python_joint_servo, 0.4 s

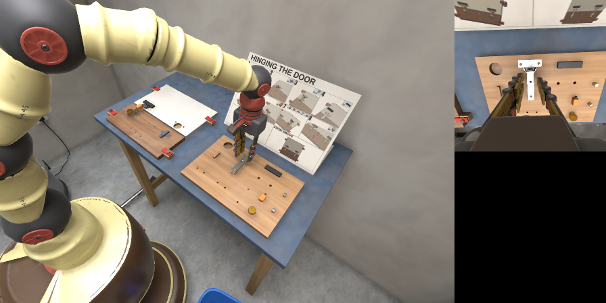R joints 23 11 25 86 0 59 -23, 568 -227 52, 0 1 -100, 0 -100 -1, 32. Torso joints 58. Base. Camera 127 -486 642, 52 40 -76, 63 -78 2
arm.servo_j([0.403, 0.189, 0.432, 1.495, 0.007, 1.029, -0.408])
arm.gripper.move(0.032)
torso.move(0.058)
base.move(0.000, 0.000, 0.000)

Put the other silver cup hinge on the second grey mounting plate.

arm.servo_j([0.403, 0.190, 0.437, 1.497, 0.002, 1.014, -0.405])
